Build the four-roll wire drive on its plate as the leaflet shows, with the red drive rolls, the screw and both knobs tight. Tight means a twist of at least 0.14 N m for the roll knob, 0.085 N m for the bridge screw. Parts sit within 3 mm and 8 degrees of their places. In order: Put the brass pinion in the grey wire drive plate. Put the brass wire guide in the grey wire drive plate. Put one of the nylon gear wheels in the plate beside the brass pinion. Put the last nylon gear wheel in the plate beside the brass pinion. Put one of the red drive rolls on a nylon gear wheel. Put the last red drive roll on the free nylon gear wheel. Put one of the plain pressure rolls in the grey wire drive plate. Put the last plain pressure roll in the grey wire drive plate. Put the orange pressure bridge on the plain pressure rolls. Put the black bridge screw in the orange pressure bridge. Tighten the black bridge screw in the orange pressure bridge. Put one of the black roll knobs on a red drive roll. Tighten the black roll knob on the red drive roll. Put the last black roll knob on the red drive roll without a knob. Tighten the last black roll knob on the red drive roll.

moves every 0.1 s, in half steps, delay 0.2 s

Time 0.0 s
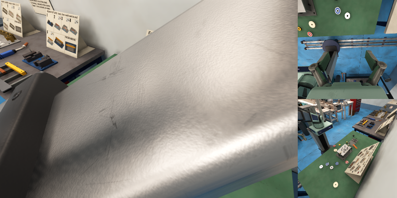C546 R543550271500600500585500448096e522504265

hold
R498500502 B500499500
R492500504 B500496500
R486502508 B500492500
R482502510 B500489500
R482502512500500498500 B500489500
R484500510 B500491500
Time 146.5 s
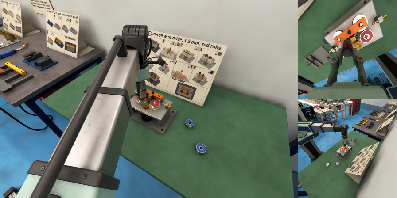C546 R488600356500600500536500407027e484547332

R500504502500642500500
R500504500500640500500
R502504500500640500500
R502504500500640500500
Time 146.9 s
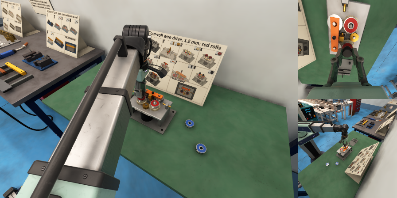C546 R488600356500600500454500411027e484547332

R500504500500634500500
R500504500500594500500
R500504500500550500500
hold
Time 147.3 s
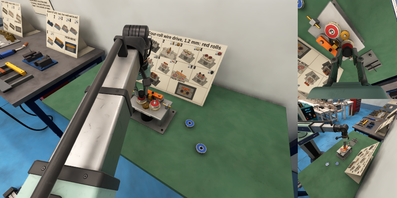C546 R488600356500600500403500474027e484547332

hold
hold
R500504500500500500514
R500504500500500500510
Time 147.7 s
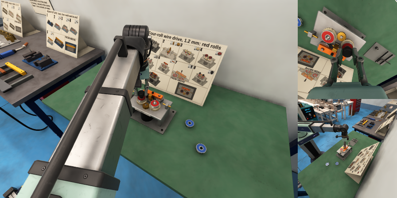C546 R488600356500600500400500495027e484547332

hold
hold
hold
hold
R500500502500492500500
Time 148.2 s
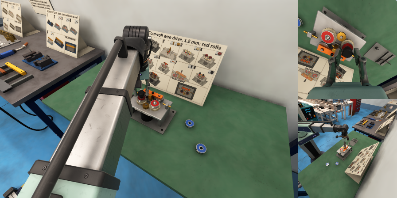C546 R488601356500600500400500495038e484547332

R500498500500454500500
R500498500500408500500
R500500500500376500500
R500500500500364500500
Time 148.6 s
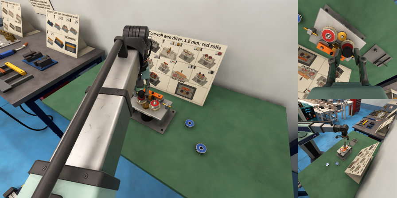C546 R488600357500600500402500481038e484547332

R500500500500362500500
R500500500500362500500
R500500500500360500500
R500500500500360500500
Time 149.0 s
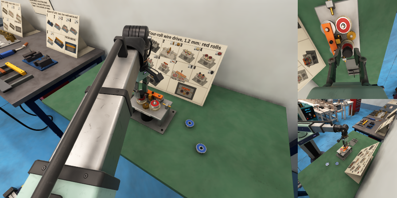C546 R488600356500600500446500416038e484547332

R500500500500360500500
R500500500500362500500
R500500500500362500500
R500500500500362500500
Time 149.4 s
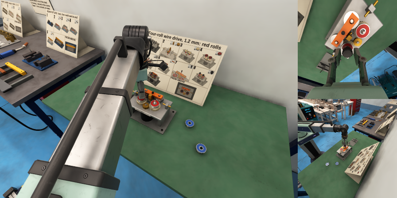C546 R488600356500600500526500404038e484547332

R500500500500360500500
R500500500500360500500
R500500500500360500500
R500500500500362500500
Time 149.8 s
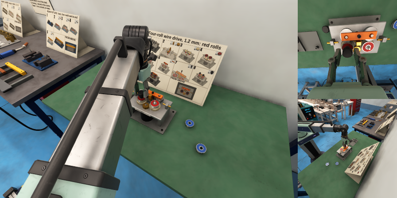C546 R488600356500600500589500455038e484547332

R500498500500362500500
R500498500500362500500
R500500500500360500500
R500500500500360500500
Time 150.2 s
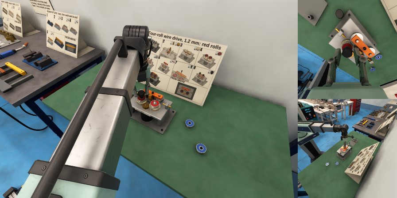C546 R488600356500600500593500536038e484547332

R500500500500360500500
R500500500500362500500
R500500500500362500500
R500500500500362500500
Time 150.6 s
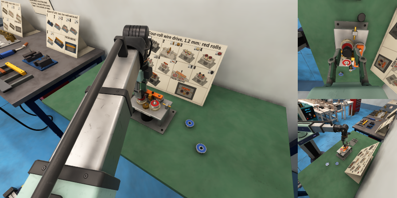C546 R488600356500600500535500594038e484547332

R500500500500360500500
R500500500500360500500
R500500500500360500500
R500500500500370500500
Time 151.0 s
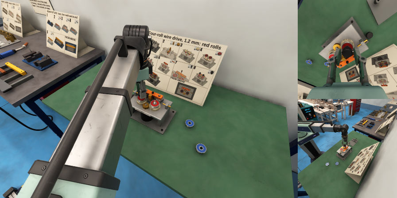C546 R488600356500600500454500589038e484547332

R500500500500408500500
R500500500500452500500
hold
hold
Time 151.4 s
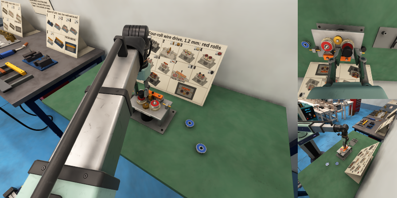C546 R488600357500600499408500539038e484547332

hold
R500500500500502500485
hold
hold
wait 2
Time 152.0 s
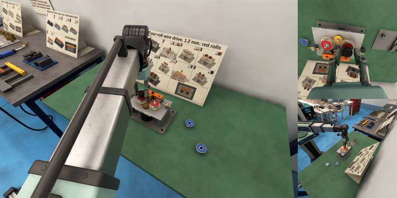C546 R488600357500600499407500537036e484547332

hold
R500500500500506500500
R500500500500546500500
R500500500500590500500
R500500500500624500500
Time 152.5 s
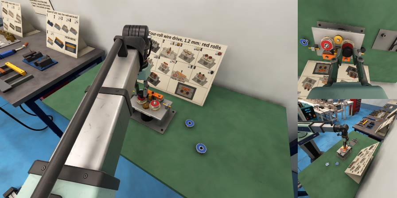C546 R488600356500600499407500537028e484547332

R500500500500636500500
R500500500502638500500
R500500500502640500500
R500500500500640500500
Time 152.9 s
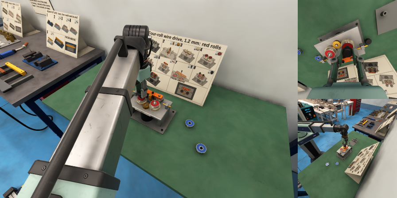C546 R488600356500600500447500584028e484547332

R500500502500640500500
R500500502500638500500
R500500502500638500500
R500500502502640500500
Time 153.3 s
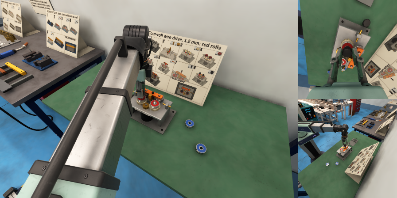C546 R488600356500600500527500596028e484547332

R500500502502640500500
R500500502500640500500
R500500502500638500500
R500500502500638500500
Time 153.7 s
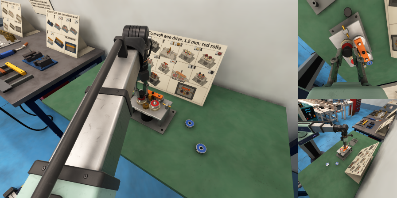C546 R488600356500600500590500544028e484547332

R500500502500640500500
R500500502500640500500
R502500502500640500500
R502500502500638498500
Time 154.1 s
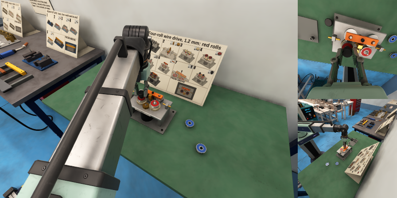C546 R488600356500600500593500463028e484547332

R502500502500640498500
R502500502500640498500
R502500502500640500500
R502500502500638500500
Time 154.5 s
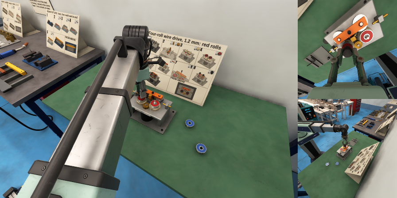C546 R488600356500600500535500406028e484547332

R502500500500638500500
R502500500500640500500
R502500500500640500500
R502500500500640500500
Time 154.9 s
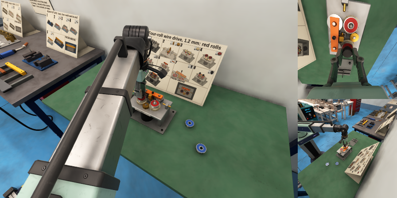C546 R488600356500600500454500411028e484547332

R500500500500632500500
R500500500500592500500
R500500500498548500500
hold
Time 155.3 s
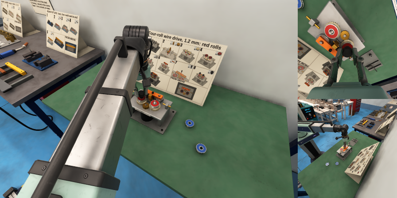C546 R488600356500600500403500475028e484547332

hold
R500500500500500500500
R500500500500500500515
R500500500500500500510
hold
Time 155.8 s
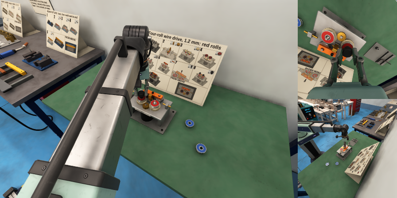C546 R488600356500600500400500495028e484547332

hold
R500500500500492500500
R500500500500454500500
R500500500500408500500
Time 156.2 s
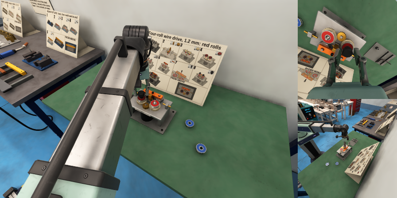C546 R488600357500600500400500495038e484547332

R500500500500376500500
R500500500500364500500
R500500500500362500500
R500500500500360500500
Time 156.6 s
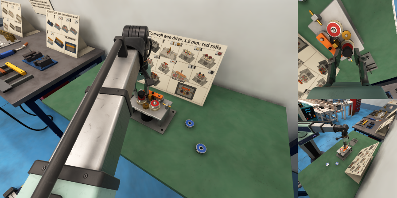C546 R488600357500600500416500445038e484547332

R500500500500360500500
R500500500500360500500
R500500500500362500500
R500500500500362500500
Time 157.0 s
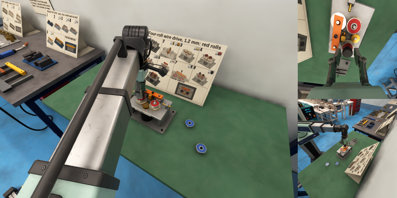C546 R488600357500600500485500401038e484547332

R500500500500362500500
R500500500500360500500
R500500500500360500500
R500500500500360500500
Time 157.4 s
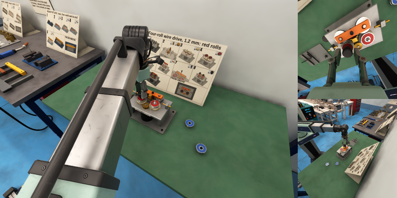C546 R488600356500600500563500422038e484547332

R500500500500362500500
R500500500500362500500
R500500500500362500500
R500500500500360500500
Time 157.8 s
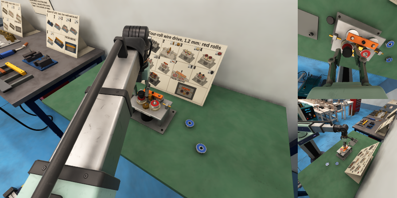C546 R488600356500600500600500495038e484547332

R500500500500360500500
R500500500500360500500
R500500500500362500500
R500500500500362500500
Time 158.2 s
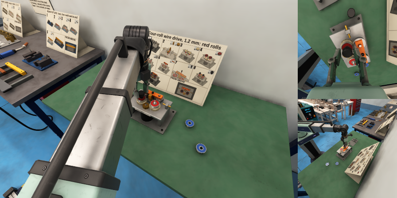C546 R488600356499600500570500571038e485547332

R500500500500362500500
R500500500502360500500
R500500500502360500500
R500500500500360500500
